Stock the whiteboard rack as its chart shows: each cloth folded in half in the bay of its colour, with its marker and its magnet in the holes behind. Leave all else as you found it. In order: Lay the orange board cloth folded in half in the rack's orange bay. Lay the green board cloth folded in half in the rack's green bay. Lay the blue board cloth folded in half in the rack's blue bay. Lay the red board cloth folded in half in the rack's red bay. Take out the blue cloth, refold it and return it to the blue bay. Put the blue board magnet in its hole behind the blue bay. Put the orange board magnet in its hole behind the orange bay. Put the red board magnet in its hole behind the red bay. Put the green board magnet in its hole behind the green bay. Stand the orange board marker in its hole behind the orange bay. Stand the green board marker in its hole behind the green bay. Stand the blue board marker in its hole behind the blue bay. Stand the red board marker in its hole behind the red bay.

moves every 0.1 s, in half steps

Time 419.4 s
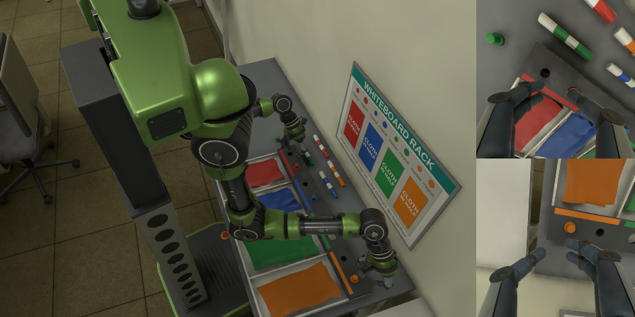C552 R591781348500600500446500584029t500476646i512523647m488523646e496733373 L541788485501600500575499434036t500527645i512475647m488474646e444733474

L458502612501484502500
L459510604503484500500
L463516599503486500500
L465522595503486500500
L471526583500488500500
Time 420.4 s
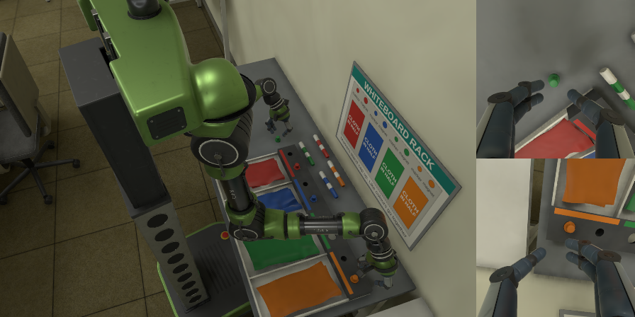C552 R591781348500600500446500584029t500476646i512523647m488523646e496733373 L530796517501600500584500446036t500527645i512475647m488474646e444733478

hold
hold
hold
L499500498
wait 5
L499500498
hold
hold
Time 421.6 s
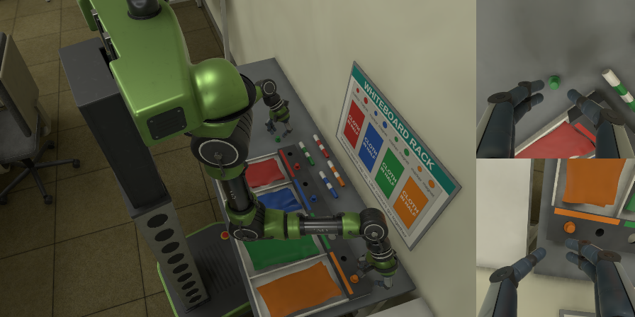C552 R591781348500600500446500584029t500476646i512523647m488523646e496733373 L530797517501600501584500446036t500527645i512475647m488474646e444733478

L496510501
L496520501
L497530502
L498534504
L498532501
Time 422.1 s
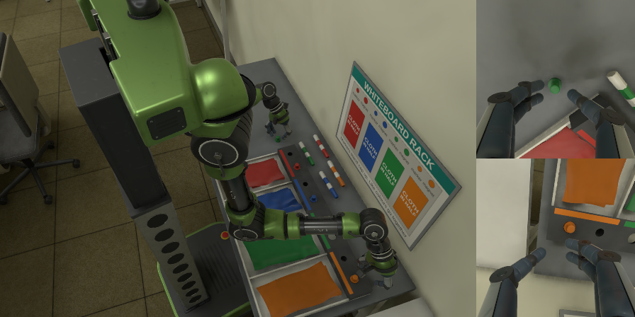C552 R591781348500600500446500584029t500476646i512523647m488523646e496733373 L530802517500600501584500446036t500527645i512475647m488474646e444733478

L498526501
L497516500
hold
hold
hold
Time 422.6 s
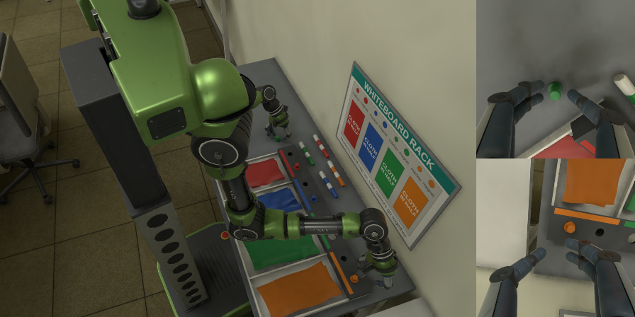C552 R591781348500600500446500584029t500476646i512523647m488523646e496733373 L530805517501600501584500446036t500527645i512475647m488474646e445733479

Lt500496500i500504500m500504500
Lt500495500i500505500m500505500
Lt500495500
Lt500495500i500505500m500505500
Lt500495500i500505500m500505500
Lt500495500i500505500m500505500
